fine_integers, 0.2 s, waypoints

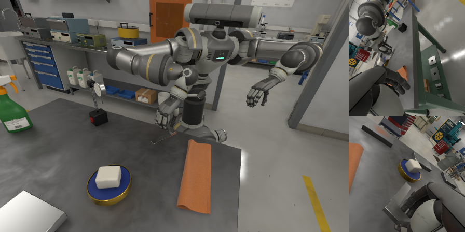R 496 -402 88, 0 0 -100, 34 -94 0, 14, tips 14 26 104, 18 53 105, 3 52 105, -10 51 102, -24 48 92. L 544 -29 151, 17 -5 -98, 25 97 -1, 48, tips 12 -9 105, 18 -70 105, 3 -70 106, -10 -70 102, -23 -72 92. Camera 953 -603 453, -76 37 -53, 40 91 6
49626,-40174,8776,30924,5471,38,1406,1423,2561,10404,1805,5281,10505,282,5175,10502,-1021,5076,10209,-2357,4847,9210,54422,-2944,15140,3782,29416,-436,4833,1235,-881,10452,1764,-6994,10549,322,-6952,10551,-1028,-6962,10220,-2296,-7194,9197

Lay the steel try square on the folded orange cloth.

52674,-38502,8976,30435,7749,39,17,1436,5257,9207,1706,3661,9884,324,4342,10150,-1061,4734,10037,-2349,4843,9211,54413,-2932,15138,3781,29419,-442,4783,1217,-866,10436,1760,-6989,10552,323,-6951,10555,-1115,-6988,10268,-2375,-7143,9225
